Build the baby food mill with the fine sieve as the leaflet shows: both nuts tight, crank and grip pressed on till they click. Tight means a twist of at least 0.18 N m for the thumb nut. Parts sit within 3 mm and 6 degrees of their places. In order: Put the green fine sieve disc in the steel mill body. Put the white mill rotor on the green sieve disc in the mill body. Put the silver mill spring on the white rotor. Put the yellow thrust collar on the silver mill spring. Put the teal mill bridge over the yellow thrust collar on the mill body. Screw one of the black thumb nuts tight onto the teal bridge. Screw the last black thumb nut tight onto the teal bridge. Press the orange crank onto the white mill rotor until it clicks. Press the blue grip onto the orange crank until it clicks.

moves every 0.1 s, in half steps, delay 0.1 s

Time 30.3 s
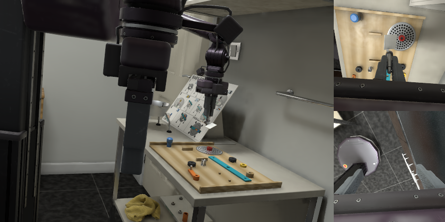C510 R495527343500600500503500400110e441409325 L545548541501600500591499541009e480456569

L440474588
L440474588
L438472588
L438472588
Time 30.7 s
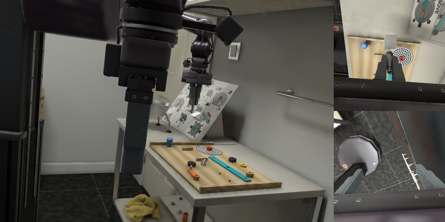C510 R495527343500600500503500400110e441409325 L532542560500600500591500542009e463452574

L440474588500498500500
L440476588
L440478588e450494497
L440484588e458494495
